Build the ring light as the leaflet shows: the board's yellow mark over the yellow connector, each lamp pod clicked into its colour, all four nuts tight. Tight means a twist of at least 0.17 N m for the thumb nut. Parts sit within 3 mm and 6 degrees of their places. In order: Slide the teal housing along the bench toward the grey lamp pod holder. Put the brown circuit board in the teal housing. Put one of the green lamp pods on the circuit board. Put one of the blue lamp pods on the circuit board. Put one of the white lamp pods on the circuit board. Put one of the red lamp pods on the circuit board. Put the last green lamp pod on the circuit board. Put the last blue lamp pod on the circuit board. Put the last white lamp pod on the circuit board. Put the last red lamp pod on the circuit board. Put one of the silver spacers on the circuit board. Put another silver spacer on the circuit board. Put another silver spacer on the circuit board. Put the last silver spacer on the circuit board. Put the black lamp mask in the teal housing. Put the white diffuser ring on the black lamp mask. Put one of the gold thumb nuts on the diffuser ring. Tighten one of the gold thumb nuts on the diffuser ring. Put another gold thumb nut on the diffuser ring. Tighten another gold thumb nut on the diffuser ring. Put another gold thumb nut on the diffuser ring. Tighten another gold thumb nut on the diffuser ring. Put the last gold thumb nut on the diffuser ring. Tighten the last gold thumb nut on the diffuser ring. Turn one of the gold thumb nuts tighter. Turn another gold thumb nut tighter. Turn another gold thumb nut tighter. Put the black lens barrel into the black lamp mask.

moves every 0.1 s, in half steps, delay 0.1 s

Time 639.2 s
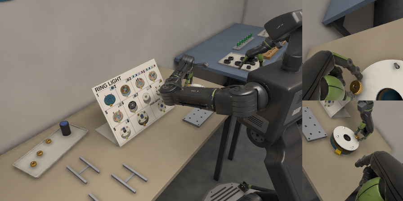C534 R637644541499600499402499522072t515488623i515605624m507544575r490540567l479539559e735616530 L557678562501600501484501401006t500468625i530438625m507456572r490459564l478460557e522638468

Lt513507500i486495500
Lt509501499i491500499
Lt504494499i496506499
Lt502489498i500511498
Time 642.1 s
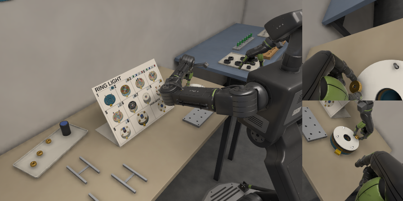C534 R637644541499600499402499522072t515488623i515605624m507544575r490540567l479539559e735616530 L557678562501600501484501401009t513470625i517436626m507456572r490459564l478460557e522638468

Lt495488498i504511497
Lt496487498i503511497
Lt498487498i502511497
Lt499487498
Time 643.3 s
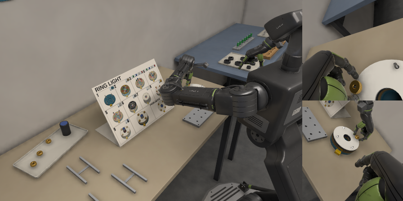C534 R637644541499600499402499522072t515488623i515605624m507544575r490540567l479539559e735616530 L557678562501600501484501401015t510474624i520432625m507456572r490459564l478460557e522638468

Lt504493499i498508499
Lt502489498i501512498
Lt499490498i501510498
Li501509498
Lt497491498i502509498
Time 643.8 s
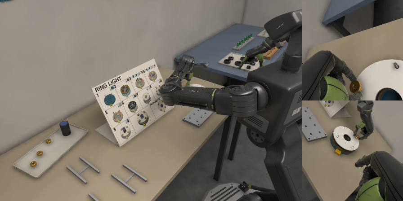C534 R637644541499600499402499522072t515488623i515605624m507544575r490540567l479539559e735616530 L557678562501600501484501401010t514471624i516436625m507456572r490459564l478460557e522638468

Lt497490499i504509498
Lt496490499i505510498
Lt495489498i505510497
Lt495488498i504511497
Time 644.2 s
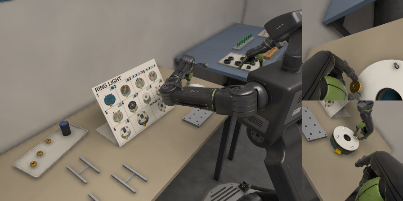C534 R637644541499600499402499522072t515488623i515605624m507544575r490540567l479539559e735616530 L557678562501600501484501401009t511470625i520437626m507456572r490459564l478460557e522638468

Lt496487498i503512497
Lt497487498
Lt494496499i503503500
Lt493498499i504498500
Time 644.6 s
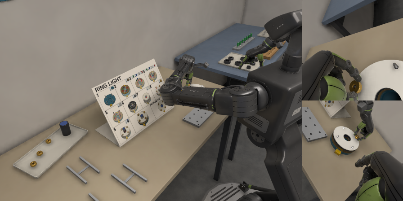C534 R637644541499600499402499522072t515488623i515605624m507544575r490540567l479539559e735616530 L558678562501600501484501401004t505468625i527442625m507456572r490459564l478460557e522638468

Lt494500499i505497500
Lt498502499i501495500
Lt505506500i495493500
Lt512508500i489493500
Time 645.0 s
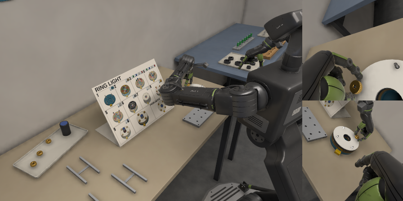C534 R637645541499600499402499522072t515488623i515605624m507544575r490540567l479539559e735616530 L557678562501600501484501401006t499468624i530438625m507456572r490459564l478460557e522638468

Lt515507500i487494500
Lt510502500i490499500
Lt505495499i495505499
Lt502490499i499510499
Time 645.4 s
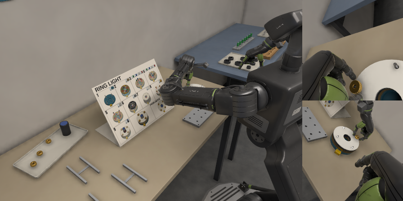C534 R637644541499600499402499522072t515488623i515605624m507544575r490540567l479539559e735616530 L557678562501600501484501401015t514474624i516432625m507456572r490459564l478460557e522638468

Lt501489498i501511498
Lt499491498
Lt498491498i503509498
Lt497491498i504509498
Lt496490498i505510498
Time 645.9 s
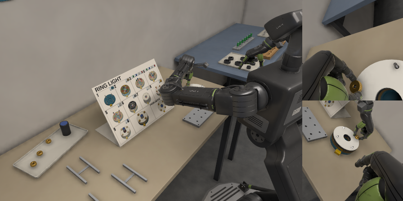C534 R637644541499600499402499522072t515488623i515605624m507544575r490540567l479539559e735616530 L557678562501600501484501401009t514470624i517436625m507456572r490459564l478460557e522638468

Lt495489498i504511497
Lt495488498i504511497
Lt495487498i503511497
Lt495487498i502511498
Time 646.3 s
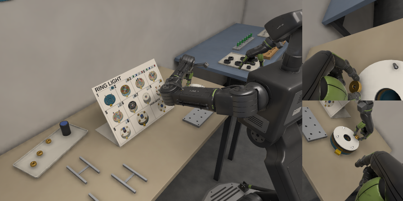C534 R637644541499600499402499522072t515488623i515605624m507544575r490540567l479539559e735616530 L558678562501600501484501401007t511469625i524439625m507456572r490459564l478460557e522638468

Lt496487498
Lt491496499i504498501
Lt489499498i505495500
Lt492500498i504494500
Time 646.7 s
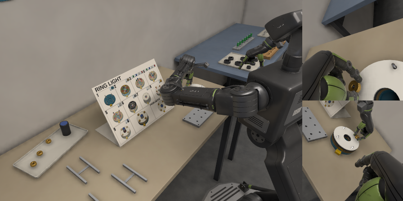C534 R637644541499600499402499522072t515488623i515605624m507544575r490540567l479539559e735616530 L558678561501600501484501401004t504468626i528443625m507456572r490459564l478460557e522638468

Lt501504499i498493500
Lt509507500i491493500
Lt514507500i487494500
Lt512504500i488497500
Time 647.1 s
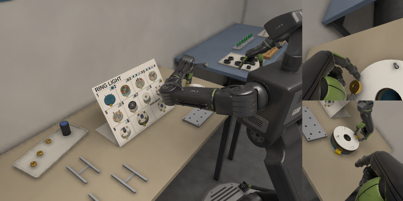C534 R637644541499600499402499522072t515488623i515605624m507544575r490540567l479539559e735616530 L557678562501600501484501401012t505472624i524434625m507456572r490459564l478460557e522638468

Lt508498500i494502500
Lt503492499i498508499
Lt502489498i501511498
Lt499491498i501510498
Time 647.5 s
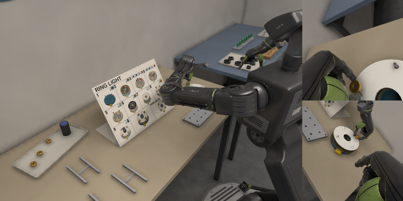C534 R637644541499600499402499522072t515488623i515605624m507544575r490540567l479539559e735616530 L557678562501600501484501401010t515471624i516435625m507456572r490459564l478460557e522638468

Lt498492498i502509498
Lt497491498i503509498
Lt496491498i504510497
Lt495490498i504510497
Lt495489498i505511497
Lt495488499i504511498
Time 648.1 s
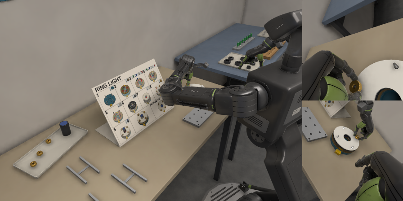C534 R637644541499600499402499522072t515488623i515605624m507544575r490540567l479539559e735616530 L558678562501600501484501401008t512470625i521437625m507456572r490459564l478460557e522638468

Lt495487498i503511498
L496498500t496487498
Lt491496499i503499501
Lt490499499i505495501
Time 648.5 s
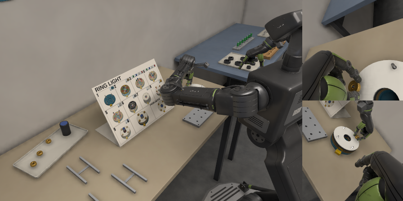C534 R637644541498600499402499522072t515488623i515605624m507544575r490540567l479539559e735616530 L558678561501600501484501401002t509467626i526444625m507456572r490459564l478460557e522638468

Lt491500498
Lt499503499i501494500
Lt507507500i494493500
Lt513508500i488492500
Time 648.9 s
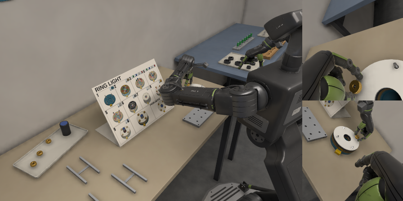C534 R637645541499600499402499522072t515488623i515605624m507544575r490540567l479539559e735616530 L557678562501600501484501401005t499467624i531439626m507456572r490459564l478460557e522638468

Lt514506500i487495500
Lt509500499i491500499
Lt504494499i496507499
Lt502489498i500511498
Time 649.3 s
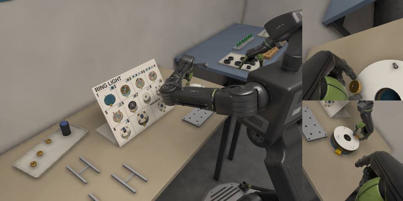C534 R637644541499600499402499522072t515488623i515605624m507544575r490540567l479539559e735616530 L557678562501600501484501401016t514474624i516432625m507456572r490459564l478460557e522638468

Lt499490498i501511498
Lt498492499
Lt497492499i502509498
Lt497491499i504510498
Lt496490498i505510498
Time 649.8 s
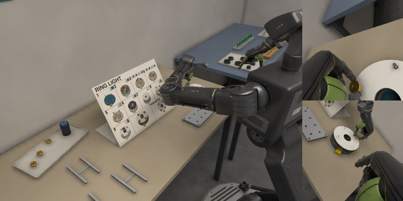C534 R637644541499600499402499522072t515488623i515605624m507544575r490540567l479539559e735616530 L557678562501600501484501401009t514470625i516435625m507456572r490459564l478460557e522638468

Lt495489498i505511497
Lt494489498i504511497
Lt495488498i503511497
Lt495487498i502510498
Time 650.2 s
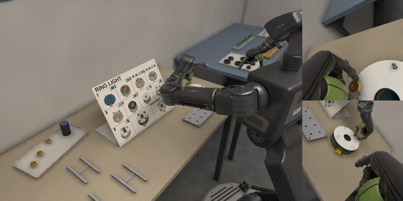C534 R637644541498600499402499522072t515488623i515605624m507544575r490540567l479539559e735616530 L558678562501600501484501401006t511469625i523439625m507456572r490459564l478460557e522638468

Lt492496499i504501501
Lt491498499i505497501
Lt490500498i505495500
Lt496501499i502495500
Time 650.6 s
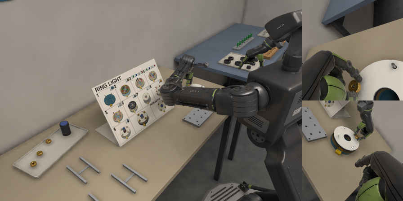C534 R637644541499600499402499522072t515488623i515605624m507544575r490540567l479539559e735616530 L558678561501600501484501401003t503467625i528442625m507456572r490459564l478460557e522638468

Lt503506500i496493500
Lt511507500i490493500
Lt515507500i487494500
Lt512503500i490498500
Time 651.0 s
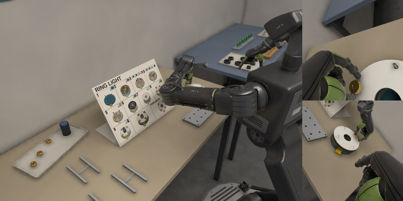C534 R637644541499600499402499522072t515488623i515605624m507544575r490540567l479539559e735616530 L557678562501600501484501401011t504471625i526434625m507456572r490459564l478460557e522638468

Lt506497499i494504499
Lt502491499i498509499
Lt501488498i500511498
Lt499491498i502510498
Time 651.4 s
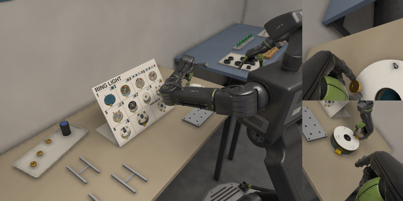C534 R637644541499600499402499522072t515488623i515605624m507544575r490540567l479539559e735616530 L557678562501600501484501401011t515471624i515435625m507456572r490459564l478460557e522638468

Lt498492498
Lt497491498i503510498
Lt496491498i504510497
Lt495490498i505511497
Lt494489498i505511497
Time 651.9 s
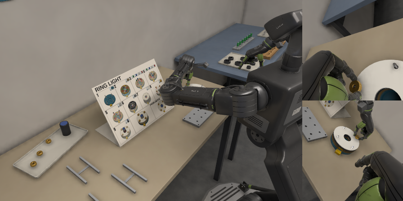C534 R637644541499600499402499522072t515488623i515605624m507544575r490540567l479539559e735616530 L557678562501600501484501401009t513470624i519436625m507456572r490459564l478460557e522638468

Lt495488499i504511498
Lt495487498i502510498
Lt496487498i501509498
Lt492497499i504499501
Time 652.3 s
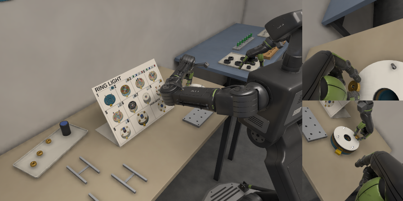C534 R637644541498600499402499522072t515488623i515605624m507544575r490540567l479539559e735616530 L558678561501600501484501401003t509468626i525443625m507456572r490459564l478460557e522638468

Lt490499499i506496501
Lt491500498i504495500
Lt499504499i499493500
Lt508507500i492492500
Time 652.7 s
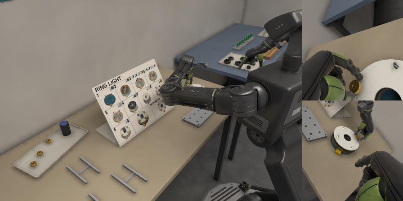C534 R637645541499600499402499522072t515488623i515605624m507544575r490540567l479539559e735616530 L557678562501600501484501401004t499467625i531440625m507456572r490459564l478460557e522638468

Lt514508500i488493500
Lt514505500i488496500
Lt508499499i492501499
Lt504493499i497507499
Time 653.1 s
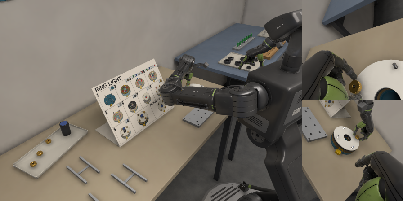C534 R637644541499600499402499522072t515488623i515605624m507544575r490540567l479539559e735616530 L557678562501600501484501401016t514474625i517432625m507456572r490459564l478460557e522638468

Lt501489498i500511498
Lt499490498i502511498
Lt498492498
Lt498492498i503509498
Lt497491498i504510498
Lt496490499i504510498
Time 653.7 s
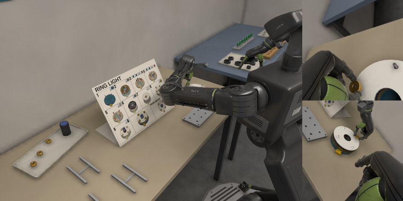C534 R637644541499600499402499522072t515488623i515605624m507544575r490540567l479539559e735616530 L557678562501600501484501401009t514470624i516436625m507456572r490459564l478460557e522638468

Lt495489499i504511498
Lt495488498i504511497
Lt495488498i503510498
Lt496488498i502510498
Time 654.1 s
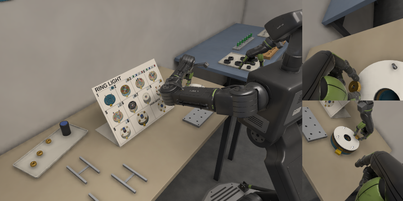C534 R638644541498600499402499522072t515488623i515605624m507544575r490540567l479539559e735616530 L558678562501600501484501401006t511469625i523439625m507456572r490459564l478460557e522638468

Lt492497499i503500500
Lt491499499i504496501
Lt491500499i505494501
Lt497502499i501494500
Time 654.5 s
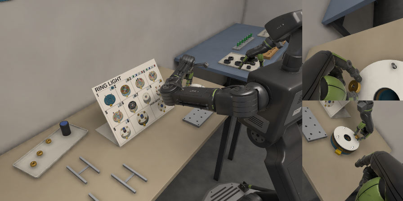C534 R637644541499600499402499522072t515488623i515605624m507544575r490540567l479539559e735616530 L558678562501600501484501401004t503468625i528442625m507456572r490459564l478460557e522638468

Lt505506500i495493500
Lt512507500i489493500
Lt513506500i487495500
Lt510501499i491500499
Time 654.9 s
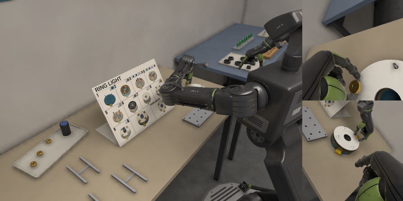C534 R637644541499600499402499522072t515488623i515605624m507544575r490540567l479539559e735616530 L557678562501600501484501401013t505472625i524433626m507456572r490459564l478460557e522638468

Lt505495499i496505499
Lt502490498i499510498
Lt501489498i501511498
Lt498492498
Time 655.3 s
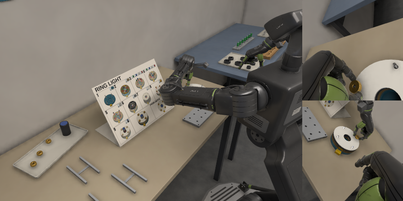C534 R637644541499600499402499522072t515488623i515605624m507544575r490540567l479539559e735616530 L557678562501600501484501401010t515471624i515435625m507456572r490459564l478460557e522638468

hold
Lt498492498i502509498
Li503509498
Lt498491498
Li503510498
Lt497491499
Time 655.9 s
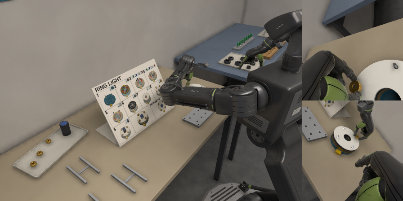C534 R637644541499600499402499522072t515488623i515605624m507544575r490540567l479539559e735616530 L557678562501600501484501401009t514470624i517436625m507456572r490459564l478460557e522638468

Lt497491498i502510497
hold
Lt496502500i502499500
Lt496504500i503495500
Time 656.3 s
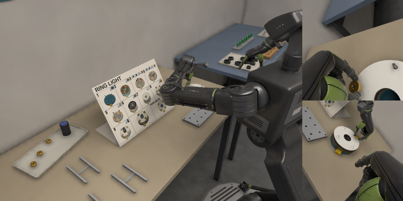C534 R637644541499600499402499522072t515488623i515605624m507544575r490540567l479539559e735616530 L558678562501600501484501401008t512469625i520437625m507456572r490459564l478460557e522638468

Lt497504500i502495500
Lt501504500i499496500
Lt504503500i495498500
Lt506502500i494499500
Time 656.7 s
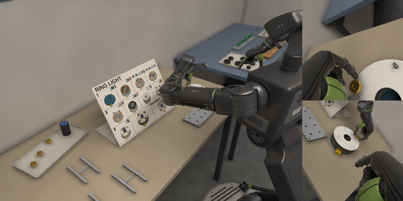C534 R637644541499600499402499522072t515488623i515605624m507544575r490540567l479539559e735616530 L557678562501600501484501401015t509474625i522432625m507456572r490459564l478460557e522638468

Lt505500500i495501500
Lt503496499i497504499
Lt501491499i499509499
Lt501488498i501511498
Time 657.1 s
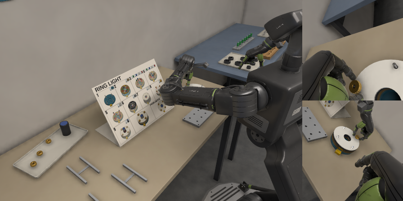C534 R637644541499600499402499522072t515488623i515605624m507544575r490540567l479539559e735616530 L557678562501600501484501401015t515474625i515433625m507456572r490459564l478460557e522638468

Lt499491498i502510498
hold
Lt498492498
hold
Li502509498
Lt498492498
hold
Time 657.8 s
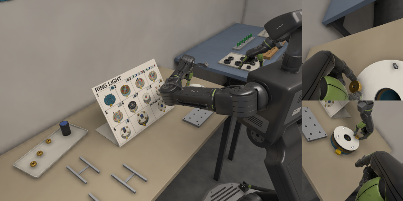C534 R637644541499600499402499522072t515488623i515605624m507544575r490540567l479539559e735616530 L557678562501600501484501401009t514470624i516436625m507456572r490459564l478460557e522638468

Li502509497
hold
Lt498501500i501500500
Lt497504500i501497500
Lt497505500i501496500
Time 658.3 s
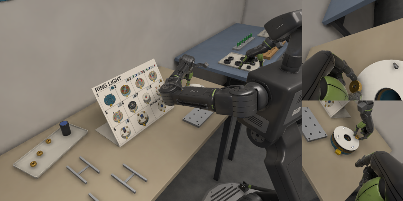C534 R637644541499600499402499522072t515488623i515605624m507544575r490540567l479539559e735616530 L557678562501600501484501401010t513470624i518435625m507456572r490459564l478460557e522638468

Lt499504500
Lt502502500i499498500
Lt504501500i497499500
Li497499500
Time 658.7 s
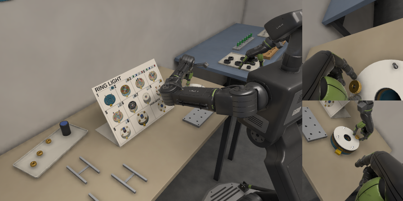C534 R637644541499600499402499522072t515488623i515605624m507544575r490540567l479539559e735616530 L557678562501600501484501401016t511475624i519432625m507456572r490459564l478460557e522638468

Lt503498500i498502500
Lt501493499i499507499
Lt501489499i500511499
Lt498489498i501511498
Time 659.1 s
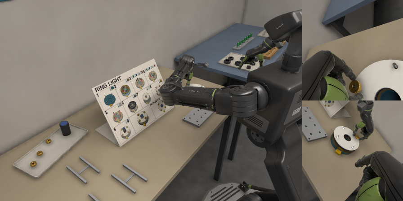C534 R637644541499600499402499522072t515488623i515605624m507544575r490540567l479539559e735616530 L557678562501600501484501401013t515473624i516433625m507456572r490459564l478460557e522638468

hold
hold
hold
Li502509498
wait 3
Lt498492498
Lt499501500i501501500
Lt499503500i501498500
Lt499505500i501496499
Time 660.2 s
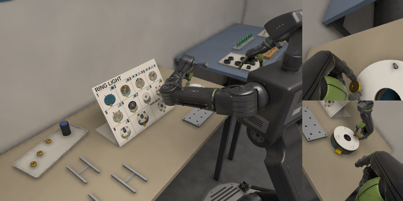C534 R637644541499600499402499522072t515488623i515605624m507544575r490540567l479539559e735616530 L557678562501600501484501401010t514471624i517435626m507456572r490459564l478460557e522638468

hold
Lt500503500i499498500
Lt501501500
Lt502501500i498500500
Lt502499500i499501500
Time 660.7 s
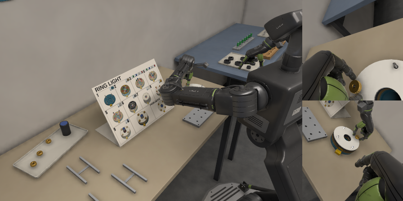C534 R637644541499600499402499522072t515488623i515605624m507544575r490540567l479539559e735616530 L557678562501600501484501401017t514475624i516431625m507456572r490459564l478460557e522638468

Lt501495500i499505500
Lt501490499i500509499
Lt501488498i501512498
Lt499491499
Lt498492498
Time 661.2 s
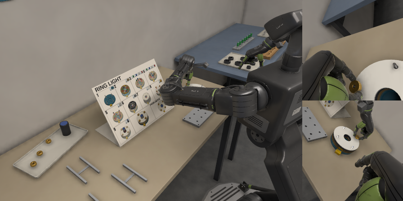C534 R637644541499600499402499522072t515488623i515605624m507544575r490540567l479539559e735616530 L557678562501600501484501401009t515470624i515436626m507456572r490459564l478460557e522638468

hold
Li502509498
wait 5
Lt501494499i501507498
Lt500500499i500501499
Lt499505500i500496499
Lt499505500i500496500
hold
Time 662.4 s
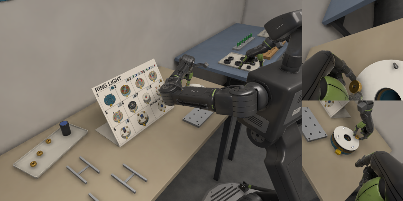C534 R637644541499600499402499522072t515488623i515605624m507544575r490540567l479539559e735616530 L557678562501600501484501401013t514473624i516433625m507456572r490459564l478460557e522638468

Lt501502500
Li499500500
Lt499500500i500501500
Lt499500500i499500500m500500501
Lt501500500m500500502r500500502l500500501
Lt501500500
Lm499500502
Ll500501501
Ll501501501
hold
